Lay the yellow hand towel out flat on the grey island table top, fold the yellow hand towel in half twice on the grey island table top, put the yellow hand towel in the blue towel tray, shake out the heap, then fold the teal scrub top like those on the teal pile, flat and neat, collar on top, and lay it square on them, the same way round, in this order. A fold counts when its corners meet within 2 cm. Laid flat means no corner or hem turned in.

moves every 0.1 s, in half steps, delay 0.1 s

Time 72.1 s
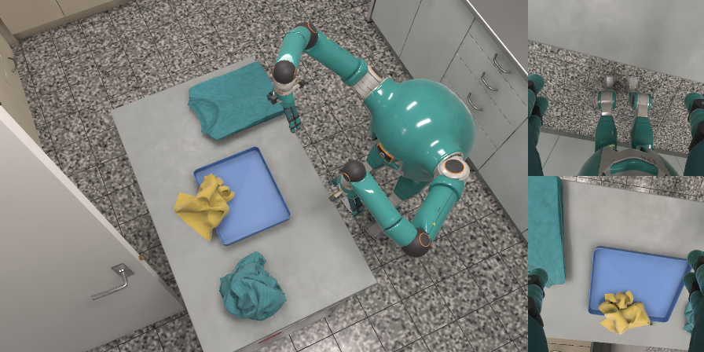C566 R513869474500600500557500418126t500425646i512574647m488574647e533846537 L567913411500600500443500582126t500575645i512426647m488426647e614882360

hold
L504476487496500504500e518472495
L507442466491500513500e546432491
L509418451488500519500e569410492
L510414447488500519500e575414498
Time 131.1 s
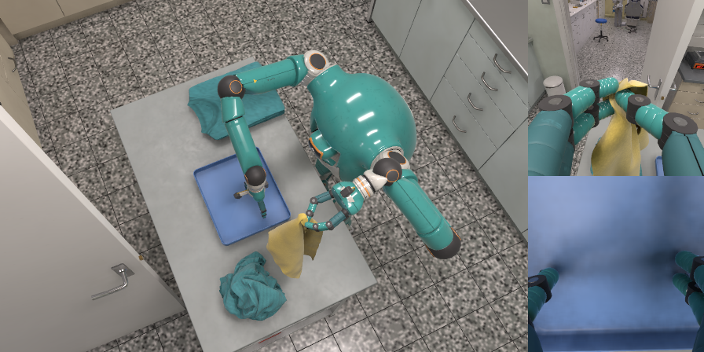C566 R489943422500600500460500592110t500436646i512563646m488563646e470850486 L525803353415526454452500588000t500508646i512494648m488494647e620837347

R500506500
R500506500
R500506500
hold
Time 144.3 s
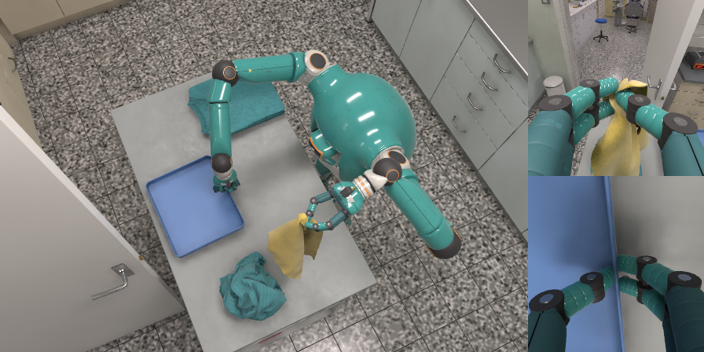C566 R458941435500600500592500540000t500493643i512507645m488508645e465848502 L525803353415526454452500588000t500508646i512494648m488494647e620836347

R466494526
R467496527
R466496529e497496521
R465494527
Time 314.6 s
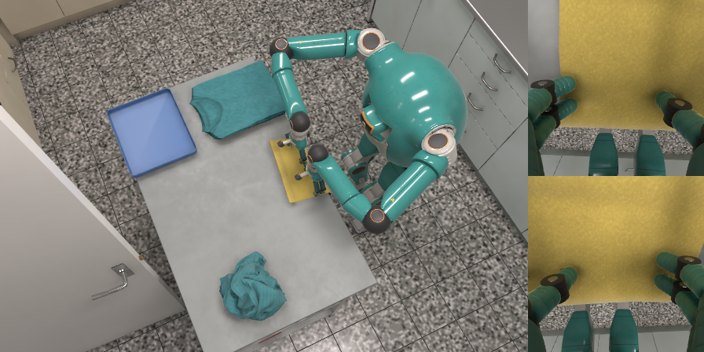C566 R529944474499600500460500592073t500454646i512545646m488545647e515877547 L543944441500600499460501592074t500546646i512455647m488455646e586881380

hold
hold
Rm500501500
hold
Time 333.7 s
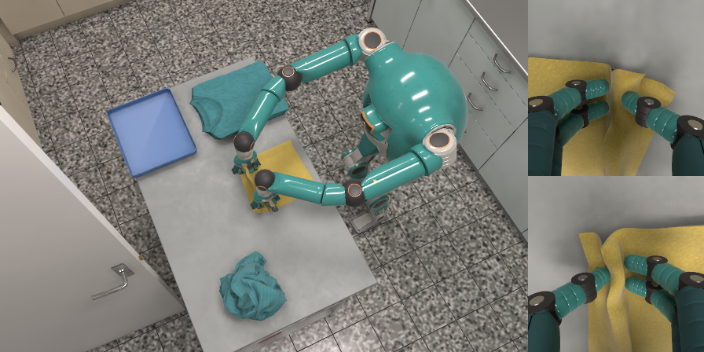C566 R479944455499600499591501542012t500486643i512515644m488516644e521880517 L496944419500600500410500457011t500514643i512486644m488486644e570883404

Rt500497502 L499512499t500503502i500497502m500497502
R500512500i500502501m500502501 Lt500504502
Rt500495502i500504501m500504501 Lt500506501i500495502m500495501
Rt500493502i500506502m500505502 L500512497t500508502i500493502m500493502
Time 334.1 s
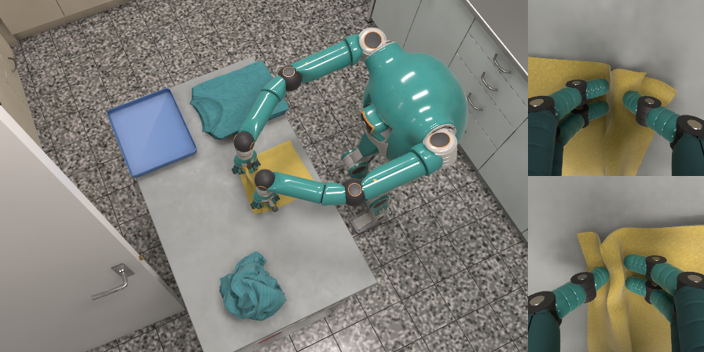C566 R479944455499600499591501542013t500485644i512515645m488516645e521880517 L496944419500600500410500457012t500515644i512486644m488486645e569883404

Rt500492502m500506502 Li500493502m500492502
R499510501t500491502i500507502m500506502 L501510499t500507502i500491503m500492502
Rt500491502i500508502m500507502 Lt500508502i500491503m500491502
Rt500492502i500508502 Lt500508502i500490503m500491502
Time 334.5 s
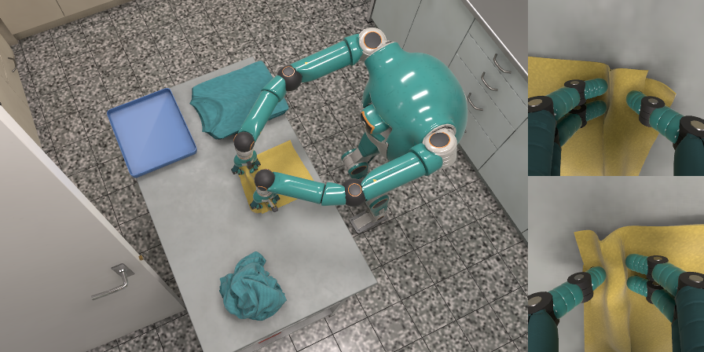C566 R479944455499600499591501542021t500480644i512518646m488519646e520880517 L496944419499600500410499457019t500519644i512484645m488483645e570883404

R500510500t500495502i500504502m500504502 Lt500505502i500492503m500494502
Rt500501500i500499500m500499500 L500510500t500499500i500498501m500500501
R500510500t500509497i500493498m500493498 Lt500491498i500504500m500506499
Rt500515495i500489497m500489497 Lt500486495i500509498m500510497
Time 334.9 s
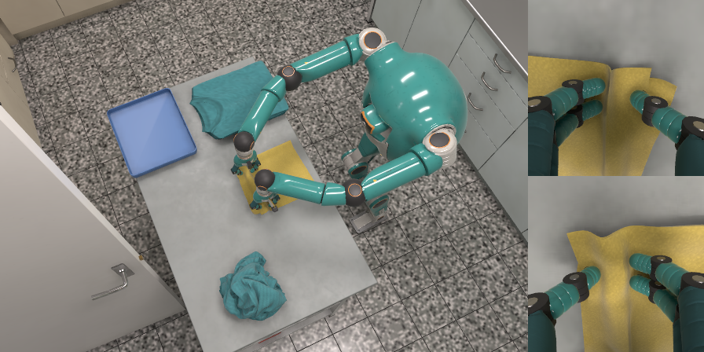C566 R479944455499600499591501542026t500477645i512520646m488520646e521880517 L496944419499600500410499457023t500522645i512482645m488480646e570883404

Rt500515495i500489497m500489497 Lt500486495i500510498m500511497
Rt500511497i500492498m500491498 Lt500489496i500509498m500509498
Rt500508497i500493498m500493498 Lm500507499
R499508501t500506499i500494499m500494499 Lt500495499i500506499
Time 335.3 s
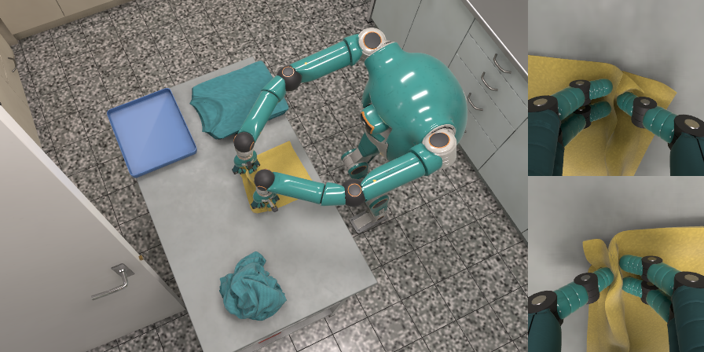C566 R479944455499600499591501542003t500491641i512510644m488511644e521880517 L496944419500600500410500457002t500509641i512490644m488489644e569883404

Rt500504499i500496499m500495499 L501510499t500497500i500505499m500504499
R497510500t500501501i500498501m500497500 Lt500499501i500503500m500502500
Rt500500501i500500501m500499500 L500512497t500501501i500501500m500501500
R499512501t500498502i500501501m500500501 Lt500502502i500500501m500500501
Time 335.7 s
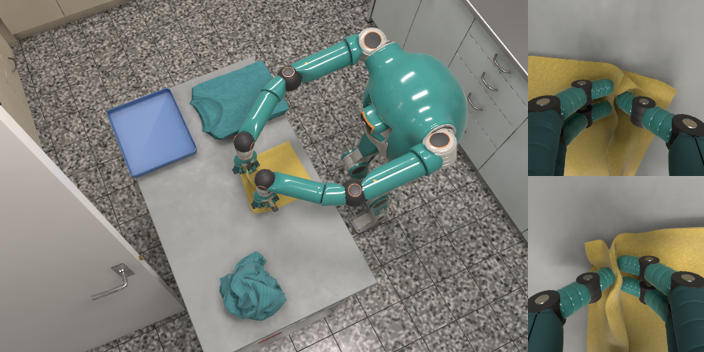C566 R479944455499600499591501542002t500491642i512509644m488510644e521880516 L496944419499600500410499457003t500509642i512490645m488489645e570883404

Rt500497502i500501501 Lt500503502i500499501m500499501
Ri500502501m500501501 Lt500503502
Rt500496502 Li500499501m500499501
Lt500502501m500498501
Ri500503501m500502501 Li500498501
Rt500495503i500503502 Lt500503501
Rm500502502
Rt500495502
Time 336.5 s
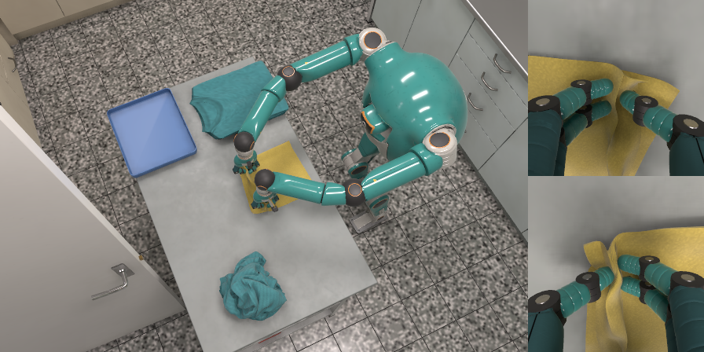C566 R479944455499600499591501542004t500489644i512510645m488510645e521880517 L496944419499600500410499457007t500513644i512489645m488489645e569883404

Rt500496502
hold
hold
Lm500497501
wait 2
Lt500503501i500496501m500497501
Lt500505502i500494502m500495502
Lt500506502i500493502m500494501
Lm500494501
Lt500507502i500493502m500493501
Lt500511502i500488503m500490502
L501512499t500512502i500487503m500489502
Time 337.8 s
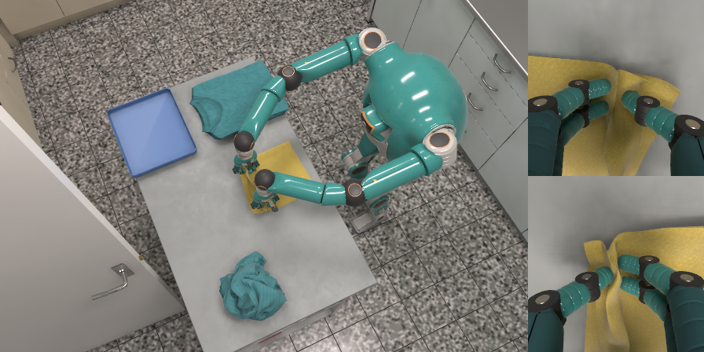C566 R479944455499600499591501542004t500489644i512510645m488510645e521880517 L496944419499600500410499457012t500515644i512487645m488485645e570883404

Lt500512502i500486503m500489502
L501512499t500510502i500487503
Lt500512501i500484502m500489501
L500510500i500485502m500489501
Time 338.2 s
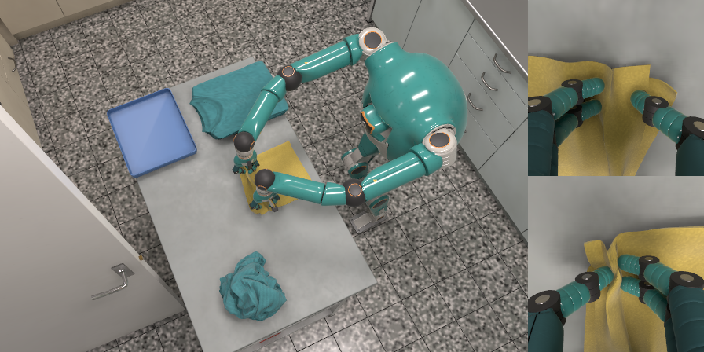C566 R479944455499600499591501542004t500489644i512510645m488510645e521880517 L496944419499600500410499457028t500524645i512480646m488478646e570882404

Lt500512501i500482502m500487501
Lt500509500i500484501m500489500
Lt500510500i500483500m500488500
hold
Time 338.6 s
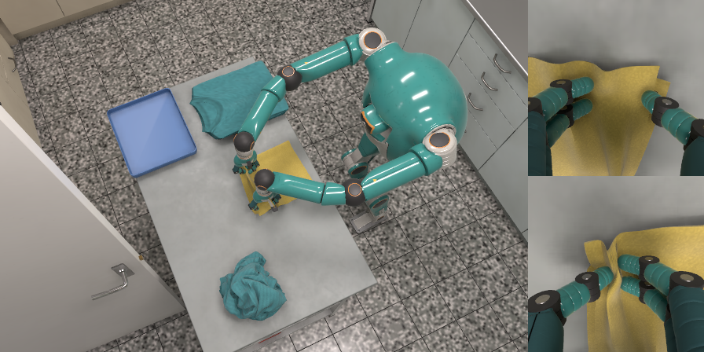C566 R479944455499600499591501542004t500489644i512510645m488510646e520880517 L496944419500600500410499457048t500534646i512470646m488468647e569882404

Lt500497500i500501501m500503500
L501510499t500486498i500512499m500512499
Lt500479496i500518498m500517498
Lt500482496i500516498m500515498
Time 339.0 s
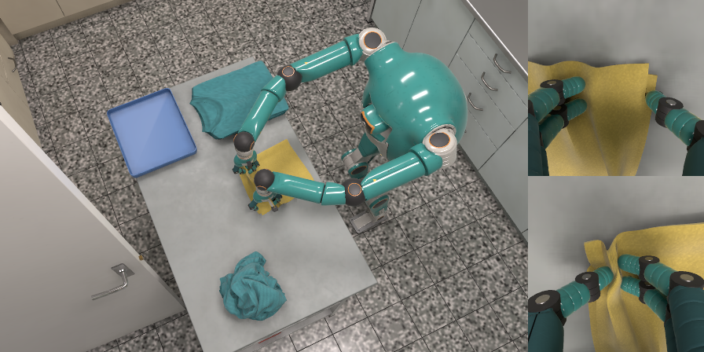C566 R479944455499600499591501542004t500489644i512510645m488510646e520880517 L497944419500600500410500457044t500531645i512469646m488469646e569883404

Lm500509498
L499508499t500499500i500501500m500501500
L499508499t500510503i500492502m500493502
L499510499t500515504i500488503m500489503
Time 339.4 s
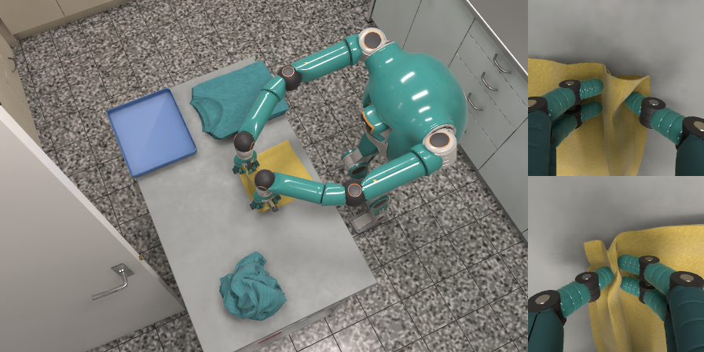C566 R479944455499600499591501542004t500489644i512510645m488511646e520880517 L497944419500600500410500457021t500518642i512480644m488479644e570883404

Lt500513503i500487503m500488503
Lt500509501i500487503m500488502
Lt500506500i500488502m500489501
Lt500504500i500489502m500490501
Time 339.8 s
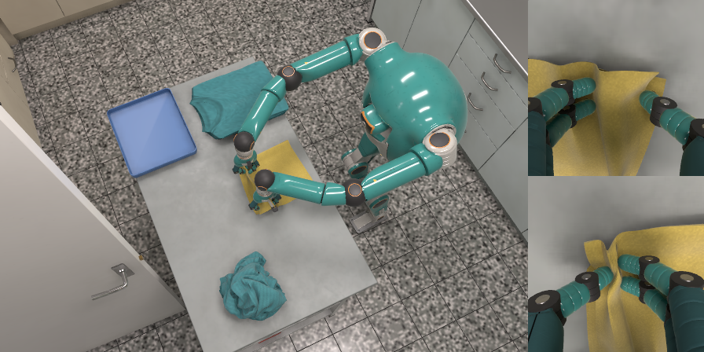C566 R479944455499600499591501542004t500489644i512510645m488511646e521880517 L496944419500600500410500457044t500533645i512472645m488471646e569882404

L500512500i500490502m500492501
Lt500499500i500491502
Lt500496500i500501501m500502501
Lt500490498i500507499m500508499
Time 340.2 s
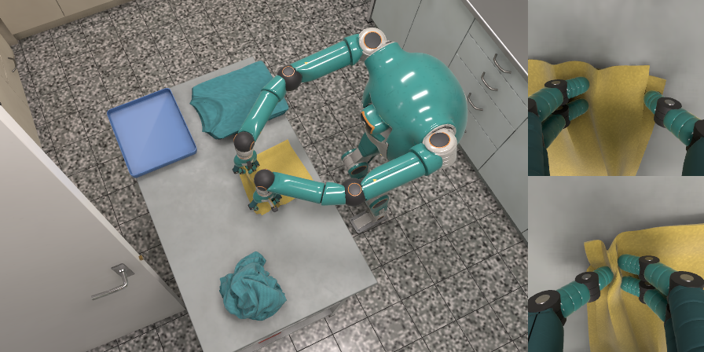C566 R479944455499600499591501542004t500489644i512510645m488511646e521880517 L496944419500600500410500457052t500535645i512467646m488466646e569882404

Lt500485497i500512498m500513498
hold
Lt500494499i500508500
Lt500499501m500503501
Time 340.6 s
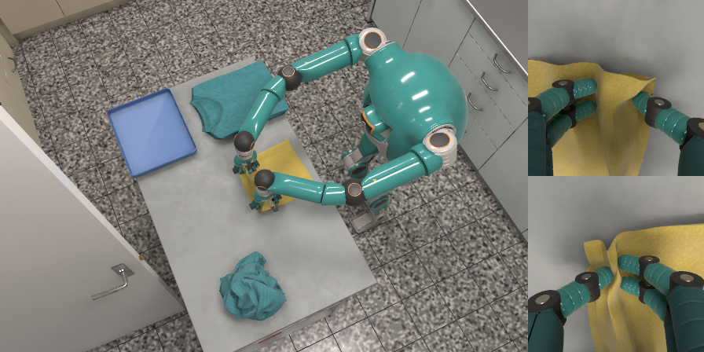C566 R479944455499600499591501542004t500489644i512510645m488510646e520880517 L497944419500600500410500457029t500522643i512476644m488476645e569883404

Lt500501501
Lt500502502i500500502
hold
Lt500502501m500500501
Lt500503500i500497501m500498501
Lt500507501i500493502m500494501
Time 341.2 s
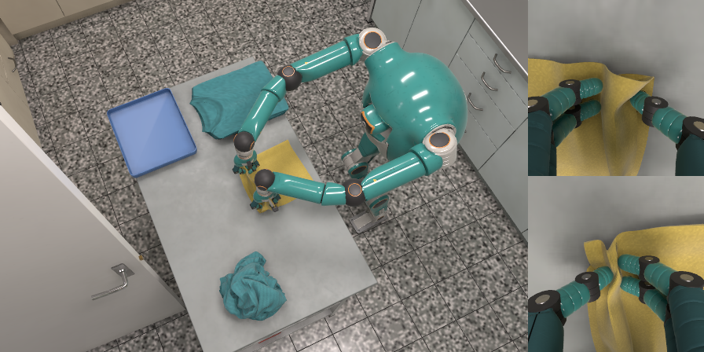C566 R479944455499600499591501542004t500489644i512510645m488510646e520880517 L497944419500600500410500457026t500522645i512480645m488478646e569883404

Lt500508501i500491502m500493501
Lt500507501i500491502m500492501
Lt500505500i500490501m500493501
Lt500504500i500490502m500493501
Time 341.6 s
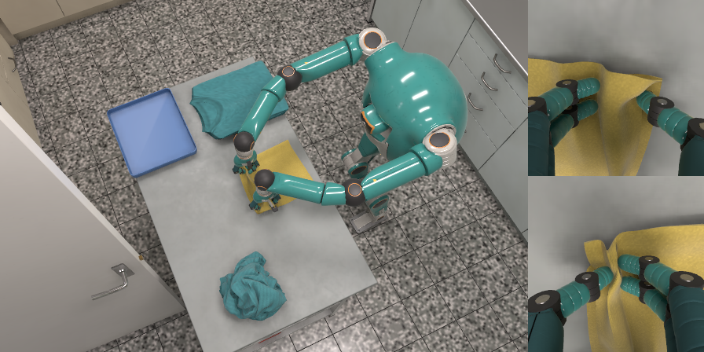C566 R479944455499600499591501542004t500489644i512510645m488510646e520880517 L496944419500600500410500457037t500530645i512476645m488474646e569882404

Li500490502m500494501
Lt500499500i500496501m500498501
Lt500493499i500503500m500504500
Lt500486497i500509499m500510499
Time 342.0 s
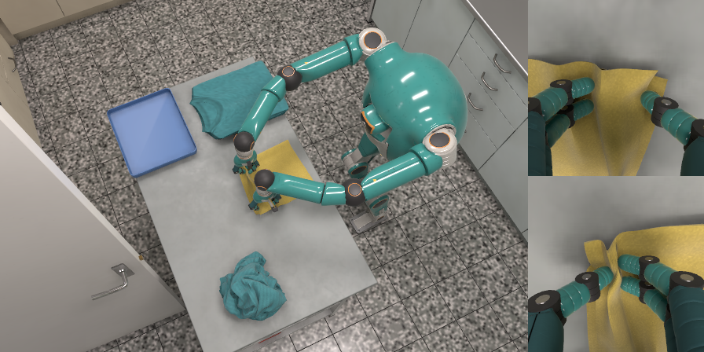C566 R479944455499600499591501542004t500489644i512510645m488510646e520880517 L496944419500600500410500457041t500530645i512473645m488472646e569882404

Lt500484495i500511498m500512497
Lt500486496i500511498m500512497
Lt500490497i500509498m500510498
Lt500494499i500507499m500507499
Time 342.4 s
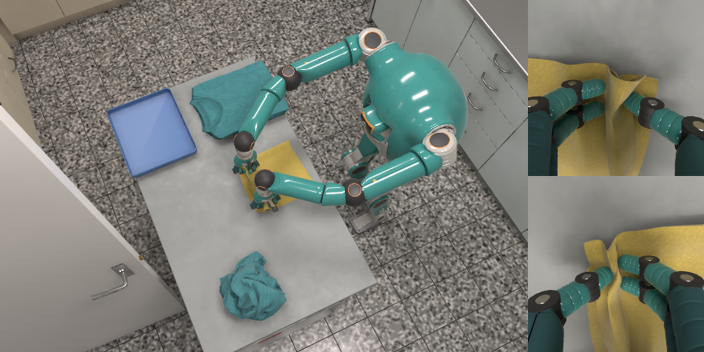C566 R479944455499600499591501542004t500489644i512510645m488511646e520880517 L496944419500600500410500457011t500513641i512485643m488485643e569883404

L499508499t500495500i500506500m500506500
L499510499t500496500m500505500
Lt500498500i500502501
L499512499t500500501i500501502m500501501
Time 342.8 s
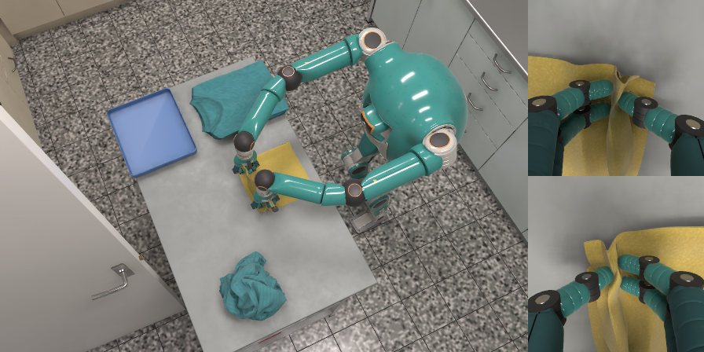C566 R479944455499600499591501542004t500489644i512510645m488510646e521880517 L496945419500600500410500457004t500511641i512490643m488489643e570883404

Lt500502502i500499502m500499502
Lt500500501i500501501m500501501
Lt500495499i500504500m500504500
Lt500496499i500503501m500503500
Lt500498500i500501501m500501501
Lt500500501i500499501m500500501
Lt500501501i500498502m500499501
Lt500502501m500498501
Ri500502501m500501501 Li500498502
R499514501t500502500i500498500m500498500 L499512499t500496499i500502501m500502500
R499512501t500508497i500493498m500493498 L499510499t500490496i500506499m500507498
R499510501t500515493i500488495m500488495 Lt500485494i500510497m500510497
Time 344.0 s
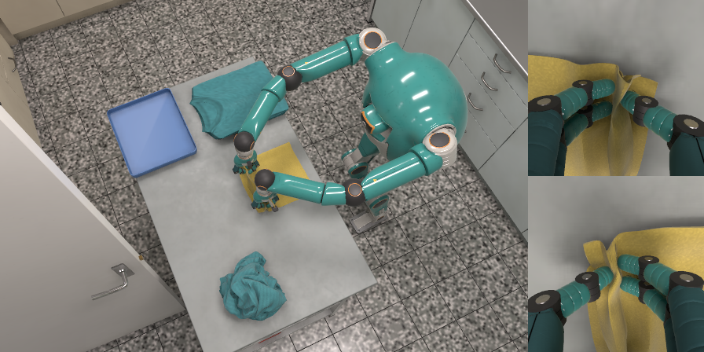C566 R479944455499600499591501542001t500490643i512508645m488509645e520880517 L496944419500600500410500457003t500511644i512492644m488491644e569883404

Rm500488495 L500508497t500486493m500510496
R500508500t500514493 Lt500486493i500509497m500510496
Lt500486493
hold
Lm500510496
R499508501
